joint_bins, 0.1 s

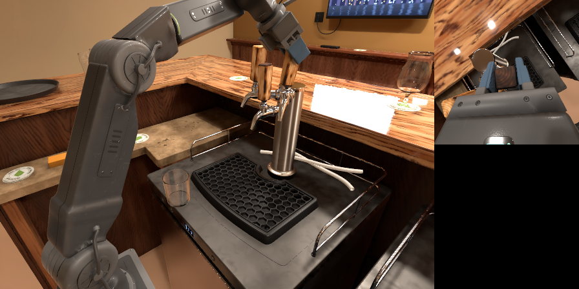R joints -16 23 57 -29 68 46, 564 32 427, 62 -29 -73, -44 -90 -2, 34. Camera 31 -350 523, 52 70 -48, 79 -61 -3

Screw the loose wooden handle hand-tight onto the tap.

126 135 118 121 142 143 86
